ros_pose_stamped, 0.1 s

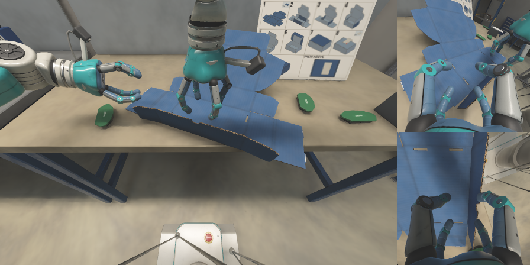R 409 -13 904, 1 0 -100, -39 92 -1, 65, tips 0 -40 123, 40 0 123, 0 39 123, -39 0 124. L 491 173 910, 29 -89 -34, -32 -43 85, 59, tips 0 36 123, 37 0 123, 0 -36 123, -37 0 123. Base. Head 0 50. Camera 153 0 1106, 64 0 -77, 0 -100 0
right_pose: {position: {x: 0.4090, y: -0.0130, z: 0.9041}, orientation: {x: -0.197, y: 0.980, z: -0.003, w: 0.003}}
right_gripper: {position: 0.0650}
right_thumb: {thumb_x: 0.0000, thumb_y: -0.0395, thumb_z: 0.1233}
right_index: {index_x: 0.0395, index_y: 0.0000, index_z: 0.1232}
right_middle: {middle_x: 0.0000, middle_y: 0.0389, middle_z: 0.1231}
right_ring: {ring_x: -0.0390, ring_y: 0.0000, ring_z: 0.1235}
left_pose: {position: {x: 0.4911, y: 0.1733, z: 0.9100}, orientation: {x: 0.818, y: -0.056, z: 0.214, w: 0.531}}
left_gripper: {position: 0.0593}
left_thumb: {thumb_x: 0.0000, thumb_y: 0.0364, thumb_z: 0.1229}
left_index: {index_x: 0.0368, index_y: 0.0000, index_z: 0.1231}
left_middle: {middle_x: 0.0000, middle_y: -0.0364, middle_z: 0.1234}
left_ring: {ring_x: -0.0366, ring_y: 0.0000, ring_z: 0.1232}
base: {forward: 0.0000, left: 0.0000, turn_left: 0.000}
head: {pan: 0.000, tilt: 0.874}

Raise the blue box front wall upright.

right_pose: {position: {x: 0.3962, y: -0.0041, z: 0.9048}, orientation: {x: -0.191, y: 0.982, z: -0.003, w: 0.003}}
right_gripper: {position: 0.0654}
right_thumb: {thumb_x: 0.0000, thumb_y: -0.0395, thumb_z: 0.1235}
right_index: {index_x: 0.0397, index_y: 0.0000, index_z: 0.1236}
right_middle: {middle_x: 0.0000, middle_y: 0.0389, middle_z: 0.1236}
right_ring: {ring_x: -0.0391, ring_y: 0.0000, ring_z: 0.1240}
left_pose: {position: {x: 0.5036, y: 0.1842, z: 0.9070}, orientation: {x: 0.810, y: 0.001, z: 0.186, w: 0.556}}
left_gripper: {position: 0.0599}
left_thumb: {thumb_x: 0.0000, thumb_y: 0.0364, thumb_z: 0.1230}
left_index: {index_x: 0.0373, index_y: 0.0000, index_z: 0.1233}
left_middle: {middle_x: 0.0000, middle_y: -0.0368, middle_z: 0.1236}
left_ring: {ring_x: -0.0364, ring_y: 0.0000, ring_z: 0.1233}
